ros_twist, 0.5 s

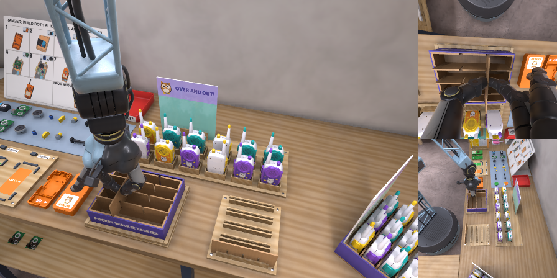R 537 270 89, -1 7 -100, -46 89 7, 0, tips 0 -10 175, 30 102 174, 0 9 177, -30 94 176. Camera 341 -167 650, 57 48 -67, 66 -75 3

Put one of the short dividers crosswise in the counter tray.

twist: {linear: {x: 0.000, y: 0.000, z: -0.054}, angular: {x: 0.00, y: 0.00, z: 0.00}}
gripper: {position: 0.000}
thumb: {thumb_x: 0.000, thumb_y: 0.000, thumb_z: 0.000}
index: {index_x: 0.000, index_y: 0.000, index_z: 0.000}
middle: {middle_x: 0.000, middle_y: 0.000, middle_z: 0.000}
ring: {ring_x: 0.000, ring_y: 0.000, ring_z: 0.000}
